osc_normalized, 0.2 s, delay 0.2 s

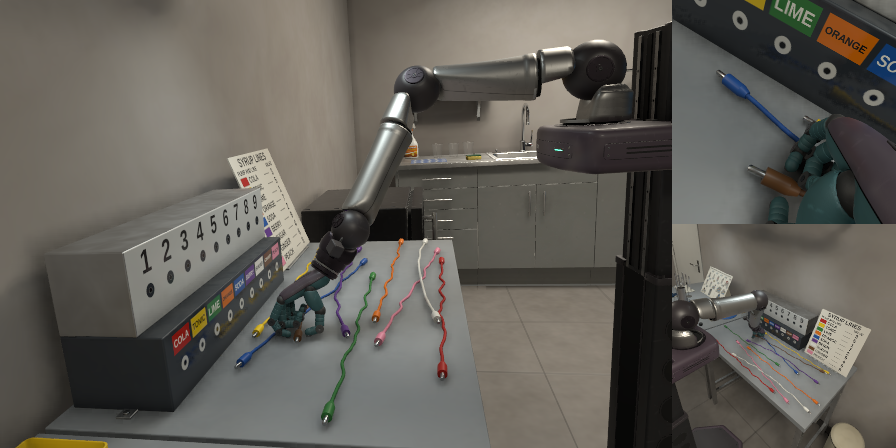R 675 174 -2, -1 29 -96, 100 2 0, 14, tips 17 27 107, 17 68 108, 6 44 74, -10 40 66, -22 39 60. Base. Camera 526 1064 416, 7 -97 -21, -100 -5 -7

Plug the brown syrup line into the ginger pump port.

[0.000, 0.000, 0.000, 0.000, 0.000, 0.000, 0.86, 0.001, 0.035, -0.002, 0.007, -0.032, 0.000, 0.000, 0.000, 0.000, 0.000, 0.000, 0.000, 0.000, 0.000, 0.000, 0.000, 0.000, 0.000]
